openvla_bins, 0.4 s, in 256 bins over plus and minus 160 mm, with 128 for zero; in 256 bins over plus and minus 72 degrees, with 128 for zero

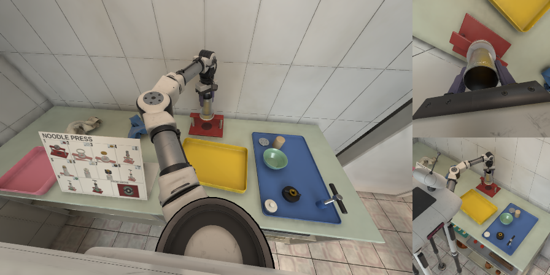R 3 -199 773, 0 64 77, -80 46 -38, 59. Base. Camera 1473, 0 -64 -77

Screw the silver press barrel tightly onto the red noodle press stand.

128 128 128 128 128 128 169 128 128 128
